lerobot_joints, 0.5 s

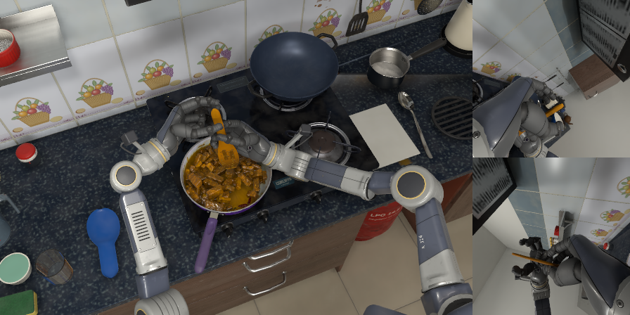R joints 12 94 -125 51 -92 -57 -37, 668 56 408, -17 80 57, 98 22 -1, 0, tips 15 46 121, 32 60 127, 4 55 126, -12 51 121, -24 53 107. L joints 18 78 -27 43 112 -66 30, 676 61 479, -25 -96 9, -97 25 0, 45, tips 15 -17 125, 23 -76 126, 6 -77 126, -9 -40 66, -21 -39 60. Torso joints 602. Base. Camera 42 237 1351, 50 -17 -85, -36 -93 -2
{"right_j1.pos": 11.8, "right_j2.pos": 93.6, "right_j3.pos": -125.1, "right_j4.pos": 51.4, "right_j5.pos": -92.4, "right_j6.pos": -57.5, "right_j7.pos": -37.4, "right_grip.pos": 0, "right_thumb_x.pos": 14.7, "right_thumb_y.pos": 46.4, "right_thumb_z.pos": 121.0, "right_index_x.pos": 32.3, "right_index_y.pos": 60.1, "right_index_z.pos": 127.4, "right_middle_x.pos": 4.4, "right_middle_y.pos": 55.0, "right_middle_z.pos": 125.5, "right_ring_x.pos": -12.1, "right_ring_y.pos": 51.1, "right_ring_z.pos": 121.3, "right_little_x.pos": -23.8, "right_little_y.pos": 53.1, "right_little_z.pos": 107.4, "left_j1.pos": 18.1, "left_j2.pos": 77.9, "left_j3.pos": -27.4, "left_j4.pos": 43.2, "left_j5.pos": 112.3, "left_j6.pos": -65.9, "left_j7.pos": 30.0, "left_grip.pos": 47, "left_thumb_x.pos": 15.1, "left_thumb_y.pos": -16.6, "left_thumb_z.pos": 124.7, "left_index_x.pos": 23.3, "left_index_y.pos": -76.0, "left_index_z.pos": 125.6, "left_middle_x.pos": 6.2, "left_middle_y.pos": -76.8, "left_middle_z.pos": 125.6, "left_ring_x.pos": -9.5, "left_ring_y.pos": -40.5, "left_ring_z.pos": 66.0, "left_little_x.pos": -21.2, "left_little_y.pos": -39.2, "left_little_z.pos": 59.7, "t1.pos": 601.8, "forward.pos": 0.0, "left.pos": 0.0, "turn_left.pos": 0.0}

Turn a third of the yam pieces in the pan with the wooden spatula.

{"right_j1.pos": 11.8, "right_j2.pos": 93.5, "right_j3.pos": -125.1, "right_j4.pos": 51.4, "right_j5.pos": -92.4, "right_j6.pos": -57.5, "right_j7.pos": -37.4, "right_grip.pos": 1, "right_thumb_x.pos": 18.0, "right_thumb_y.pos": 68.9, "right_thumb_z.pos": 108.4, "right_index_x.pos": 25.6, "right_index_y.pos": 47.1, "right_index_z.pos": 123.6, "right_middle_x.pos": 4.4, "right_middle_y.pos": 54.7, "right_middle_z.pos": 125.4, "right_ring_x.pos": -12.1, "right_ring_y.pos": 50.9, "right_ring_z.pos": 121.2, "right_little_x.pos": -23.4, "right_little_y.pos": 50.3, "right_little_z.pos": 106.2, "left_j1.pos": 18.5, "left_j2.pos": 78.1, "left_j3.pos": -29.2, "left_j4.pos": 43.5, "left_j5.pos": 114.0, "left_j6.pos": -65.0, "left_j7.pos": 29.9, "left_grip.pos": 26, "left_thumb_x.pos": 15.1, "left_thumb_y.pos": -25.5, "left_thumb_z.pos": 123.8, "left_index_x.pos": 23.4, "left_index_y.pos": -65.9, "left_index_z.pos": 125.6, "left_middle_x.pos": 6.2, "left_middle_y.pos": -64.9, "left_middle_z.pos": 124.7, "left_ring_x.pos": -9.5, "left_ring_y.pos": -40.5, "left_ring_z.pos": 65.2, "left_little_x.pos": -21.0, "left_little_y.pos": -39.3, "left_little_z.pos": 59.7, "t1.pos": 602.1, "forward.pos": 0.0, "left.pos": 0.0, "turn_left.pos": 0.0}
